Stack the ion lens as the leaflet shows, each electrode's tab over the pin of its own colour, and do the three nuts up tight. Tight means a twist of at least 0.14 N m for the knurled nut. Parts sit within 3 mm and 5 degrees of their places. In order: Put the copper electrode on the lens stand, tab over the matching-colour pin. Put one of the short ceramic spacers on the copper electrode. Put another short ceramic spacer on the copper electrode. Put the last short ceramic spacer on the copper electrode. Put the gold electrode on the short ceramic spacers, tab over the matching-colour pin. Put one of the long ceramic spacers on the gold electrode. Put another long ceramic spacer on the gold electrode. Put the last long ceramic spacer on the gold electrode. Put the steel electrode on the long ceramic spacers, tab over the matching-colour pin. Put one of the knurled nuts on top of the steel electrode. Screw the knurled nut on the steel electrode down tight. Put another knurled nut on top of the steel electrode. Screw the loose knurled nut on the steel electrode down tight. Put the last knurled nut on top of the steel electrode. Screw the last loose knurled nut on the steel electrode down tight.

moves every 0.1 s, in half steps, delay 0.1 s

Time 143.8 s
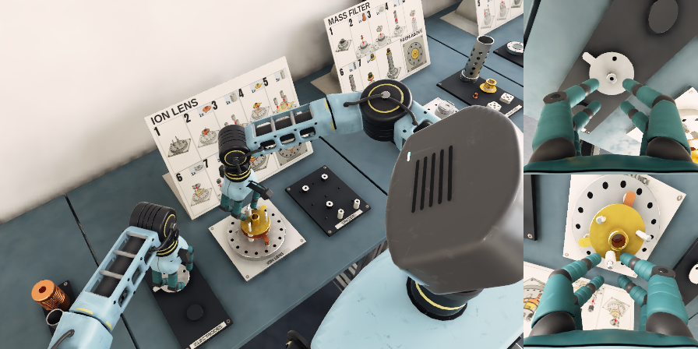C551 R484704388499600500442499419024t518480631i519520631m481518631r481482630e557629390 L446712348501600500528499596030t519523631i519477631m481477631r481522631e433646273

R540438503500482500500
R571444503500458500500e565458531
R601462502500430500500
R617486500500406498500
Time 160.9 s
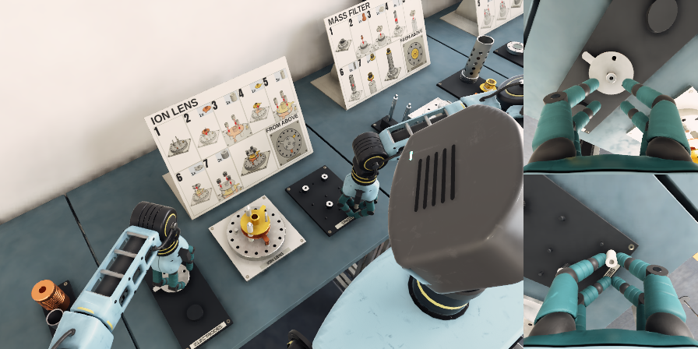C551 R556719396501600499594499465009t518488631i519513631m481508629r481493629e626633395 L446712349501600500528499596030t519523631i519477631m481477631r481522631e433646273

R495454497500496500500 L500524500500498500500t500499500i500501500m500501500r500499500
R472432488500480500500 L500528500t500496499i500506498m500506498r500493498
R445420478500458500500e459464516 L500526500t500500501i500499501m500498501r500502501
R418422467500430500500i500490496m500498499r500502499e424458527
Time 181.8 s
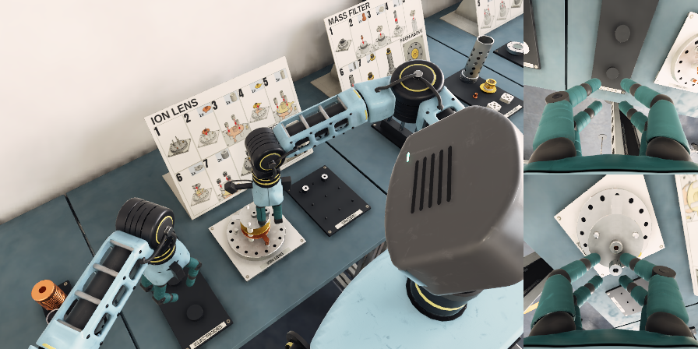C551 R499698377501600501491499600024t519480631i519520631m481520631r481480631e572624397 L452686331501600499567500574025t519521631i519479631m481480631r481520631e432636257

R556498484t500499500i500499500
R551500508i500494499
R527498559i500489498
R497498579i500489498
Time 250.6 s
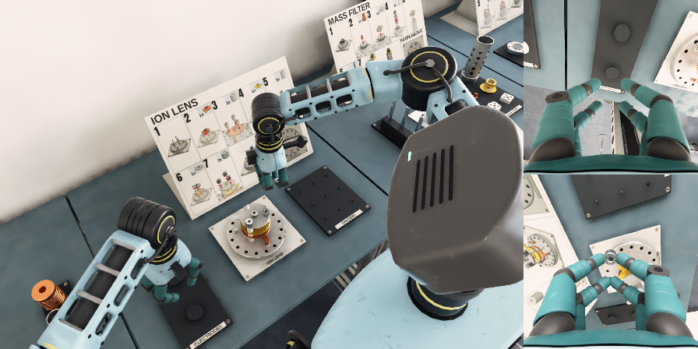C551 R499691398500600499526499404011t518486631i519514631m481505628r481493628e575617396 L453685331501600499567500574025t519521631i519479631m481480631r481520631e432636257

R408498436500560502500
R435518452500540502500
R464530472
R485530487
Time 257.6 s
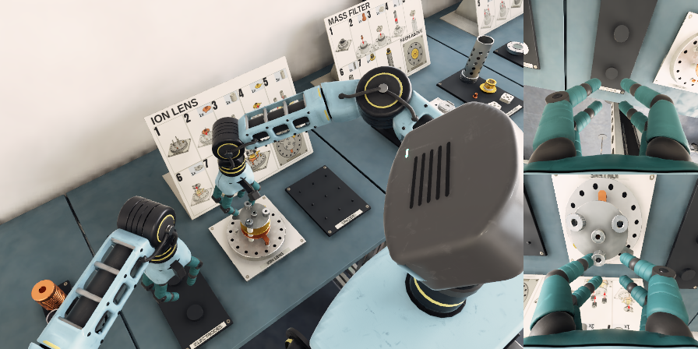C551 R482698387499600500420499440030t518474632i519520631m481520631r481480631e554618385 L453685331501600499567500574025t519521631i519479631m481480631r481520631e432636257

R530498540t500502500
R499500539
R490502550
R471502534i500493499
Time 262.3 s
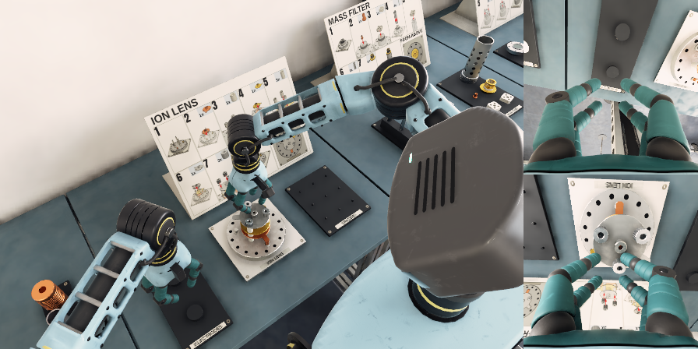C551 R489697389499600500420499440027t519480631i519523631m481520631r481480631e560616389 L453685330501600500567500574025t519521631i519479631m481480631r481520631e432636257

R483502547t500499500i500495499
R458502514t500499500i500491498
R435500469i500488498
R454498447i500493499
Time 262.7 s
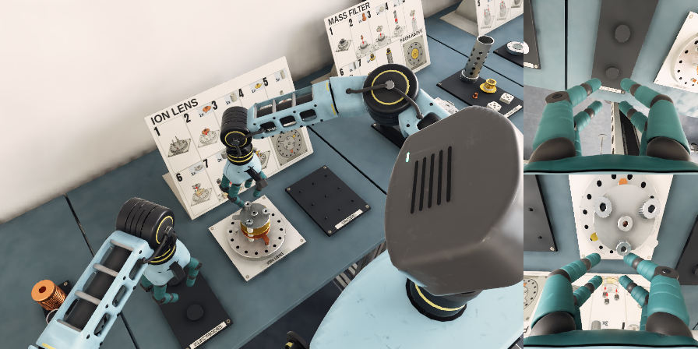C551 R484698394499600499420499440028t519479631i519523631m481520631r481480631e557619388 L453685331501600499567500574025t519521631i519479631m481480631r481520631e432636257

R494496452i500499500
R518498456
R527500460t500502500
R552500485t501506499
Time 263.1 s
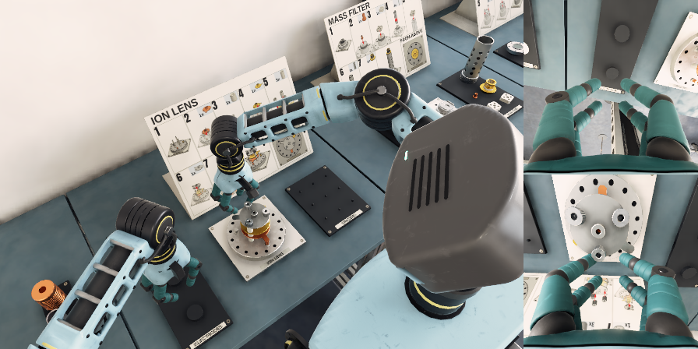C551 R481698388499600500420499440031t518473632i519520631m481520631r481480631e553619385 L453685331501600499567500574025t519521631i519479631m481480631r481520631e432636257

R571498522t501508499
R549498541
R512500542t500501500
R492500545t500499500
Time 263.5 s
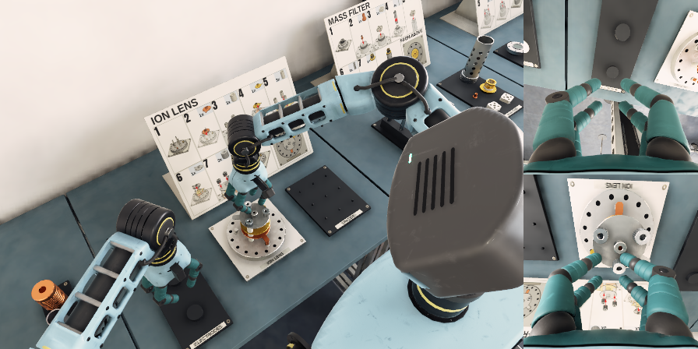C551 R489697389499600500420499440025t519481631i519522631m481520631r481480631e560616389 L453685330501600500567500574025t519521631i519479631m481480631r481520631e432636257

R483500547
R456502515i500490498
R431502472i500487498
R453500450
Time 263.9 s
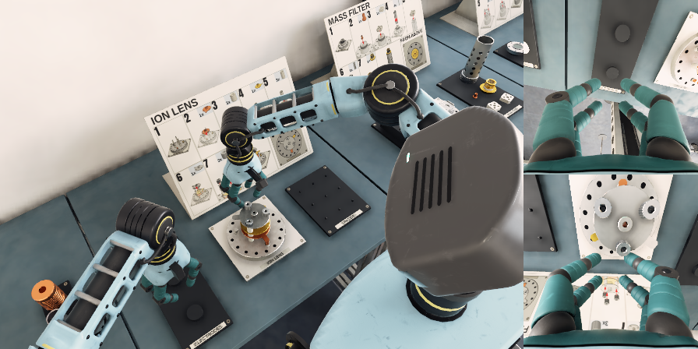C551 R485698394499600499420499440030t519480631i519526632m481520631r481480631e558619388 L453685331501600499567500574025t519521631i519479631m481480631r481520631e432636257

R492498452i500498500
R518496456i500501500
R527498460
R551498488i500502500
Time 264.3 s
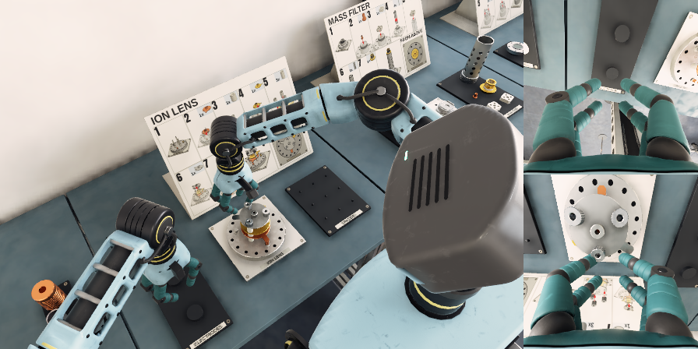C551 R481698388499600500420500440028t518475632i519519631m481520631r481480631e553619385 L453685331501600499567500574025t519521631i519479631m481480631r481520631e432636257

R569498522t501506499
R547498540
R509500537t500501500
R481500515
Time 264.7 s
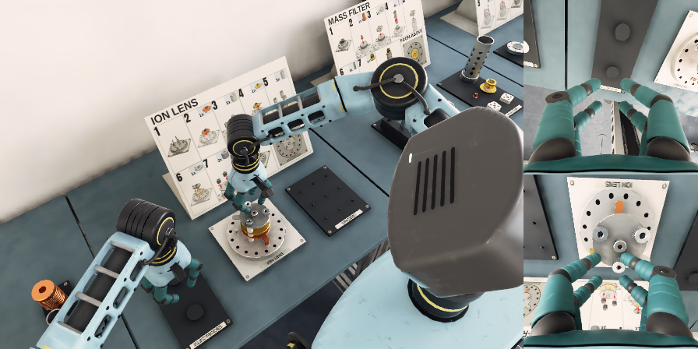C551 R488697389499600500420499440025t519480631i519521631m481520631r481480631e560616389 L453685330501600500567500574025t519521631i519479631m481480631r481520631e432636257

R473502498
R482500492i500493499
hold
R501498494i500498500
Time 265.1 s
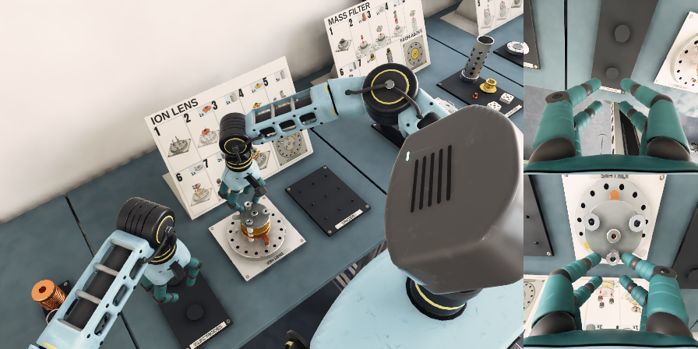C551 R484698390499600499420499440025t519480631i519521631m481520631r481480631e557618387 L453685331501600499567500574025t519521631i519479631m481480631r481520631e432636257

hold
Ri500501500
hold
R495500497
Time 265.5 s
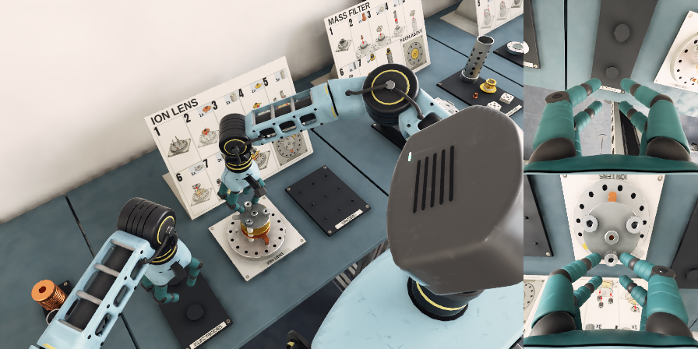C551 R484698389499600500420499440024t519480631i519520631m481520631r481480631e557618387 L453685331501600500567500574025t519521631i519479631m481480631r481520631e432636257

R485498489
R482498476
R488498460
R516500471
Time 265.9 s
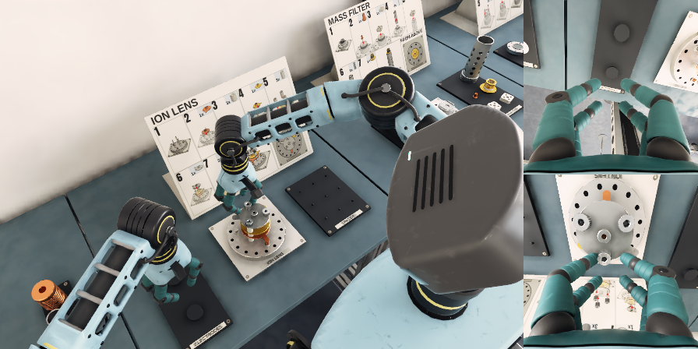C551 R482698388499600500420499440029t518475632i519520631m481520631r481480631e555619386 L453685331501600499567500574025t519521631i519479631m481480631r481520631e432636257

R553500506
R560500535t500508498
R531498542t500502499
R502500541
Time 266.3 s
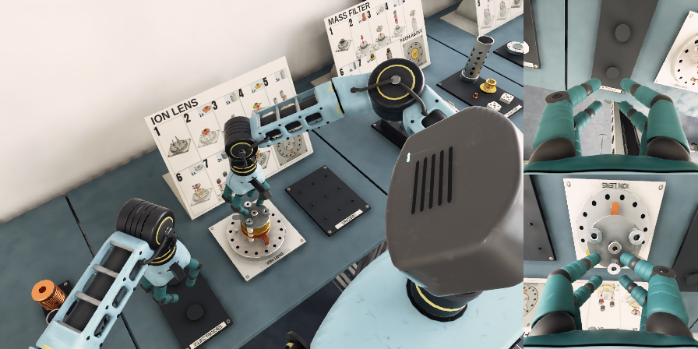C551 R488698388499600500420499440025t519480631i519521631m481520631r481480631e559616388 L453685330501600500567500574025t519521631i519479631m481480631r481520631e432636257

R491500547
R471500532i500493499
R438500490i500489498
R438500457i500489498
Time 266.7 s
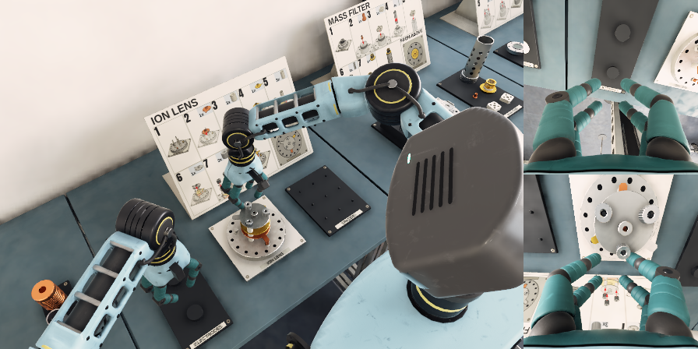C551 R485698394499600499420499440029t519480631i519525632m481520631r481480631e558619388 L453685330501600499567500574025t519521631i519479631m481480631r481520631e432636257

R474498451i500497499
R509496454
R522496455i500502500
R539498468t501502500e521474509
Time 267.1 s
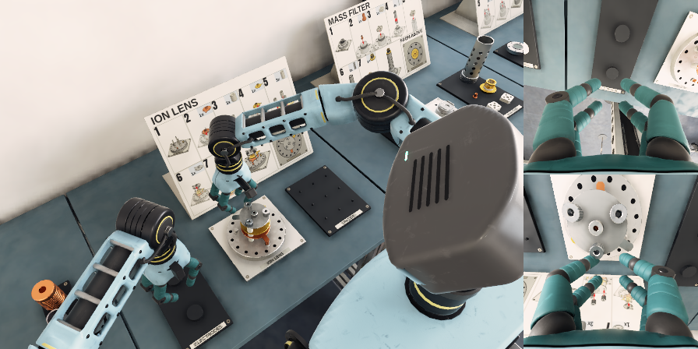C551 R480698389499600500420499440027t517476631i519519631m481520631r481480631e553620384 L453685331501600499567500574025t519521631i519479631m481480631r481520631e432636257

R566498502
R564498527t501507499
R530498538
R498500544t500501500
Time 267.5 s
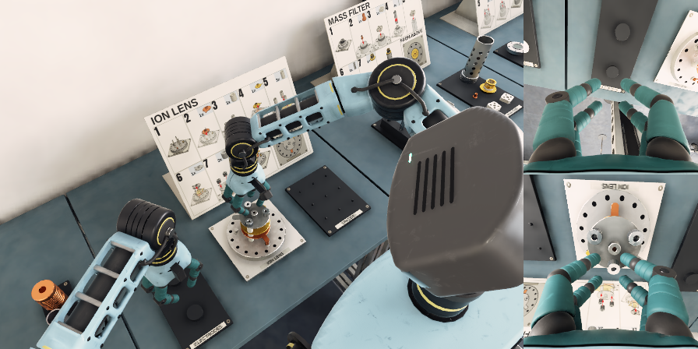C551 R487697387499600500420499440026t518479631i519521631m481520631r481480631e559615388 L453685330501600500567500574025t519521631i519479631m481480631r481520631e432636257

R492502549
R471500534i500495500
R438502490i500491499
R436500456i500490499
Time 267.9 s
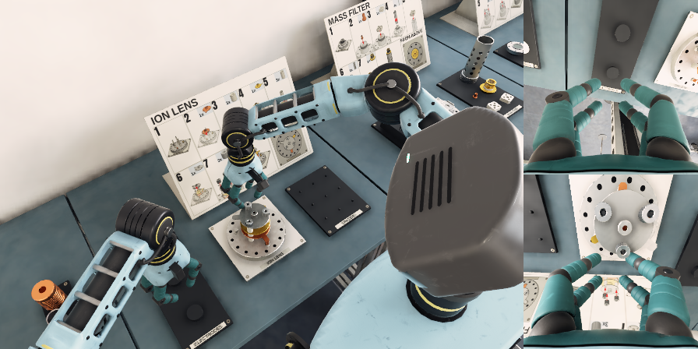C551 R485698394499600499420499440029t518480631i519525632m481520631r481480631e558618388 L453685331501600499567500574025t519521631i519479631m481480631r481520631e432636257

R474498451i500497499
R510498456
R524498457i500501500
R542500469
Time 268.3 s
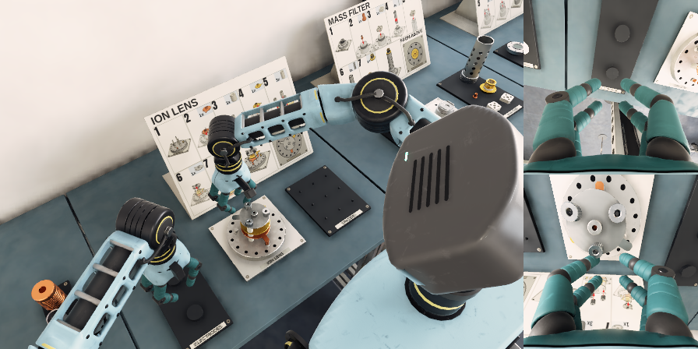C551 R479698389499600500420499440026t516478632i519519631m481520631r481480631e552620384 L453685331501600499567500574025t519521631i519479631m481480631r481520631e432636257

R570500501
R568502527
R532500538
R498502542
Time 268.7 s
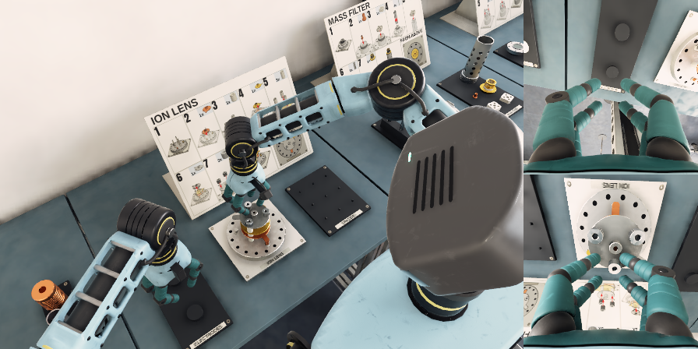C551 R488698388499600500420499440025t518479631i519520631m481520631r481480631e559616388 L454685330501600500567500574025t519521631i519479631m481480631r481520631e432636257

R490502550
R471500534
R440500490
R438500456i500495499
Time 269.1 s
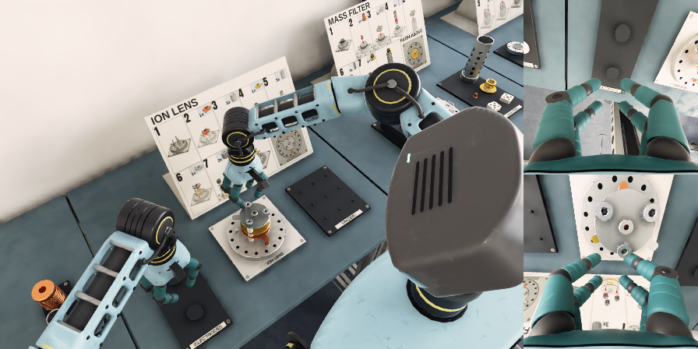C551 R485698394499600499420499440028t518480631i519523632m481520631r481480631e558618388 L453685331501600499567500574025t519521631i519479631m481480631r481520631e432636257

R476498450
R510498456
R523498457
R540500472
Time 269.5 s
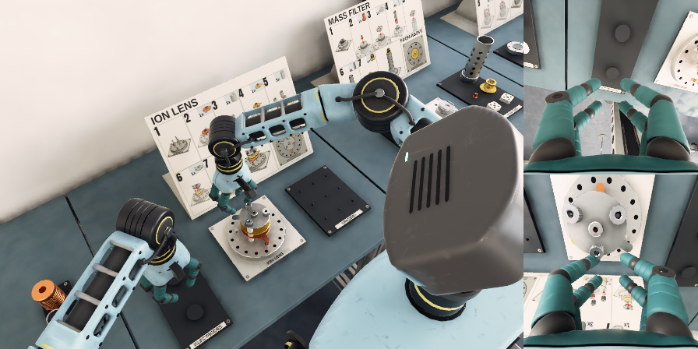C551 R480698388499600500420499440027t517477632i519520631m481520631r481480631e553620384 L453685331501600499567500574025t519521631i519479631m481480631r481520631e432636257

R566500502
R566500527
R530498538
R492500527
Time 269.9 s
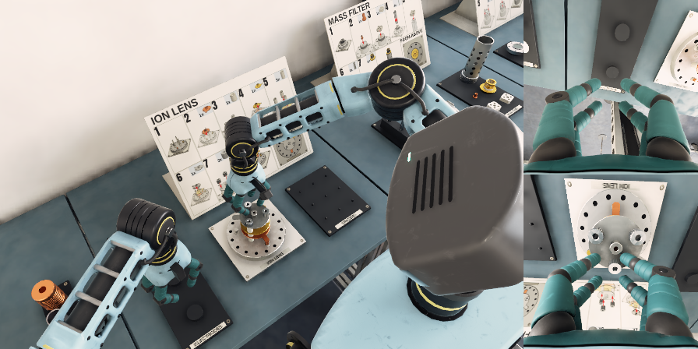C551 R488698387499600500420499440025t518479631i519520631m481520631r481480631e559616388 L453685330501600500567500574025t519521631i519479631m481480631r481520631e432636257

R473500507i500499500
R474500494i500495499
Ri500495499
Ri500498499
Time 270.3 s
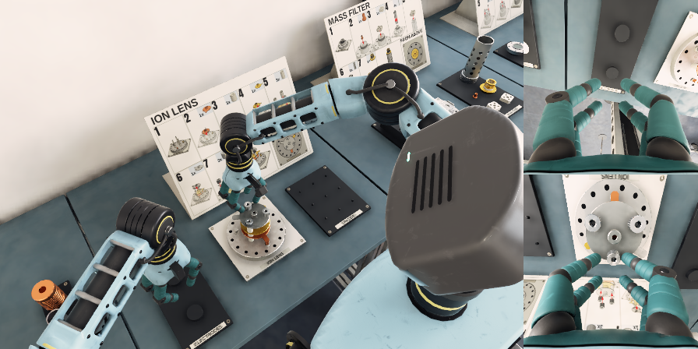C551 R485698390499600499420499440026t518480631i519521631m481520631r481480631e557618387 L453685331501600499567500574025t519521631i519479631m481480631r481520631e432636257

hold
hold
R502500500i500501500
hold
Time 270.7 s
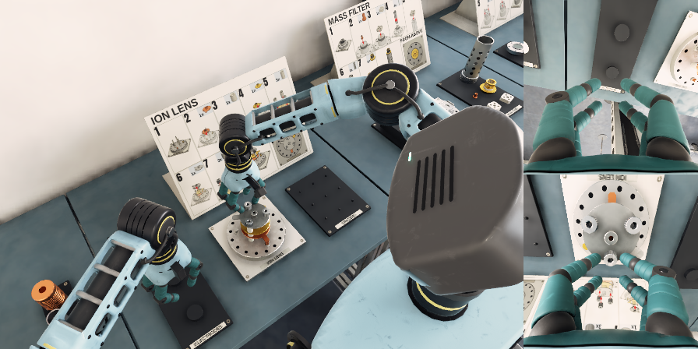C551 R484697389499600500420499440024t518480631i519520631m481520631r481480631e556618387 L453685331501600500567500574025t519521631i519479631m481480631r481520631e432636257

hold
R490500494
R481498488
R483500471
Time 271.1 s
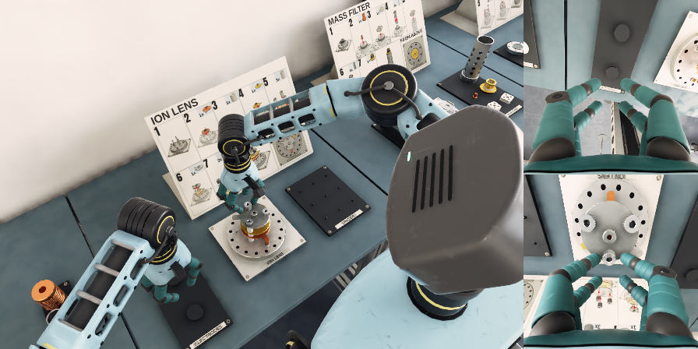C551 R483698389499600499420499440025t518480631i519521631m481520631r481480631e556618386 L453685331501600499567500574025t519521631i519479631m481480631r481520631e432636257

R497500464
R534500490
R564500527
R548500546
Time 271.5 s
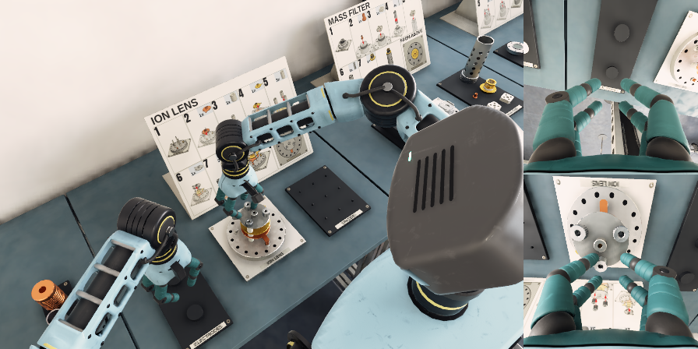C551 R484698386499600500420499440026t518478631i519521631m481520631r481480631e555618385 L453685330501600500567500574025t519521631i519479631m481480631r481520631e432636257

R514500542
R492500543
R484500545i500494499
R456502513i500489499
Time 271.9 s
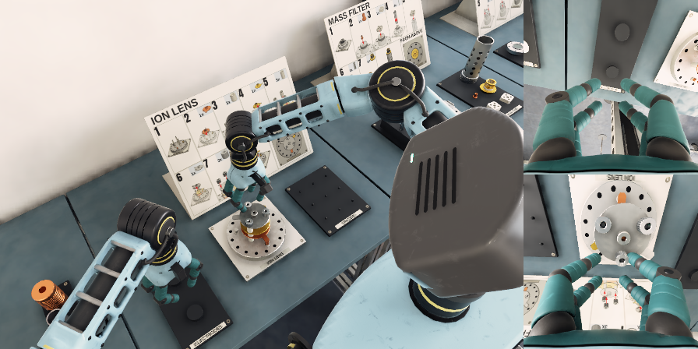C551 R487698391499600499420499440033t518480631i519529632m481520631r481480631e559618389 L453685330501600500567500574025t519521631i519479631m481480631r481520631e432636257

R431502470i500488498
R452498448i500495499
R494496452i500499500
R520496456i500502500
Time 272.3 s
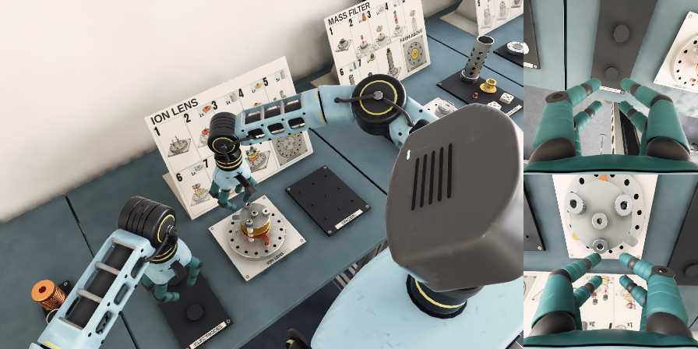C551 R479698390500600499420499440023t518480631i519519631m481520631r481480631e552622384 L453685331501600499567500574025t519521631i519479631m481480631r481520631e432636257

R527498460
R551500488e531474517
R571500520
R550500537
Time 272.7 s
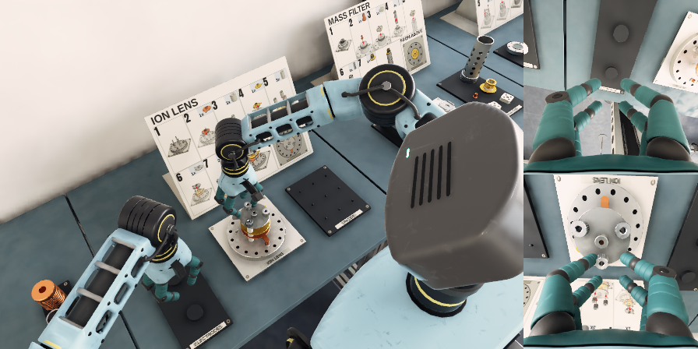C551 R483698386499600500420499440029t518476632i519521631m481520631r481480631e555618385 L453685331501600499567500574025t519521631i519479631m481480631r481520631e432636257

R511500538
R492500543i500499500
R485500547
R458500512i500491499
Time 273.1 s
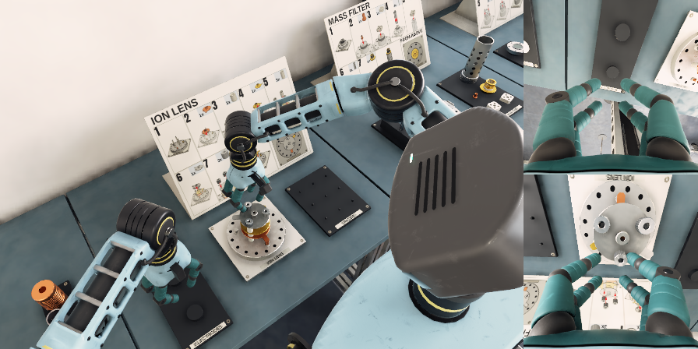C551 R487698392499600499420499440033t518480631i519529632m481520631r481480631e559617388 L453685330501600500567500574025t519521631i519479631m481480631r481520631e432636257

R434500467i500489498
R455498443i500496499
R498498449502492501500i500499500
R527498475500454502500i500501500
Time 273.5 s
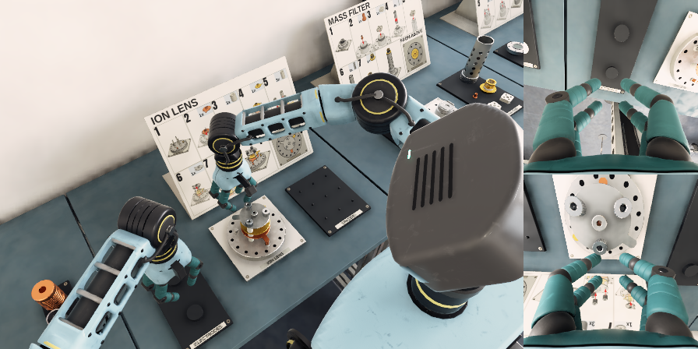C551 R479698390500600499420499440024t518480631i519519631m481520631r481480631e552620384 L453685331501600499567500574025t519521631i519479631m481480631r481520631e432636257

R533498490498410500500
R520498491500376500500
R507498486500368500500
R499500488500400500500
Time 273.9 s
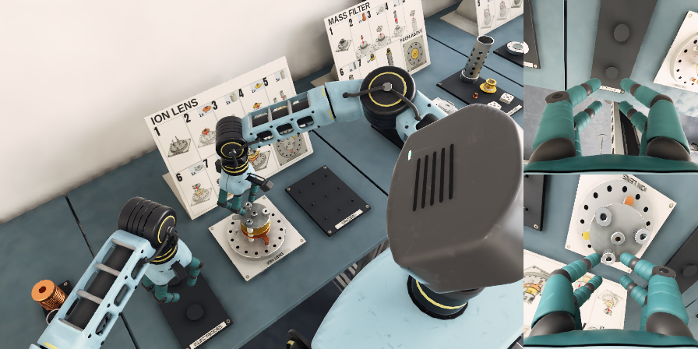C551 R483697388499600499458499409025t518479631i519520631m481520631r481480631e555619386 L454685331501600499567500574025t519521631i519479631m481480631r481520631e432636257

hold
R501500498500478500500
hold
hold
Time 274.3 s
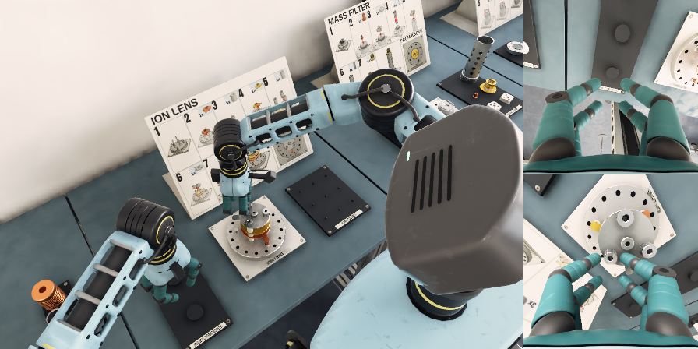C551 R482698387500600499490499400025t518480631i519520631m481520631r481480631e555621387 L453685331501600499567500574025t519521631i519479631m481480631r481520631e432636257

hold
R506498499t500505500i500496500m500495500r500505500
R506496501
R506496501t500505500
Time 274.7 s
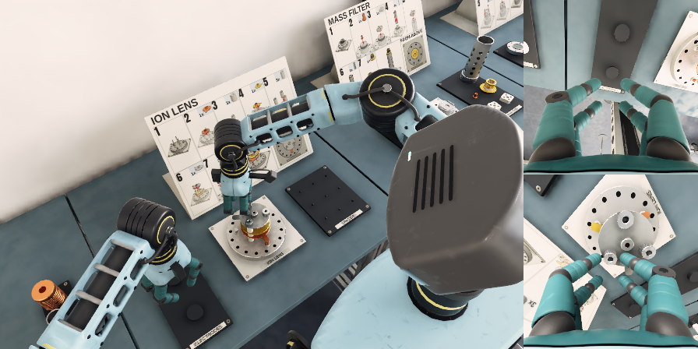C551 R482698386500600499490499400021t518482631i519519631m481519631r481481631e555621387 L453685331501600499567500574025t519521631i519479631m481480631r481520631e432636257

Rt500505500i500496500m500495500r500505500
Rt500506500i500496500m500495500r500505500
Rt500500499i500501500
Rt500500499i500501500m500495500r500505500
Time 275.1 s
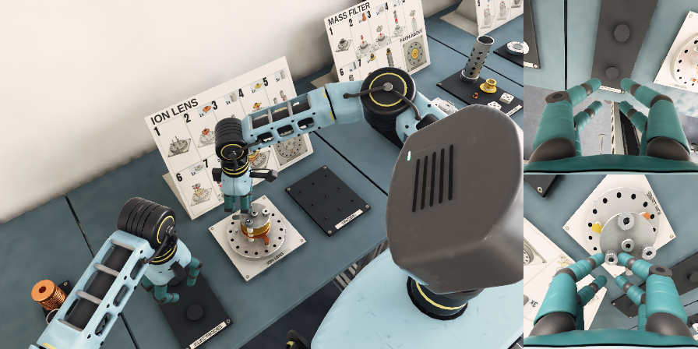C551 R483697387500600499490499400015t518486632i519517631m481513631r481487631e556620387 L453685331501600499567500574025t519521631i519479631m481480631r481520631e432636257

Rm500495500r500505500
Rr500505500
Rm500495500r500505500
Ri500499500m500499500r500501500
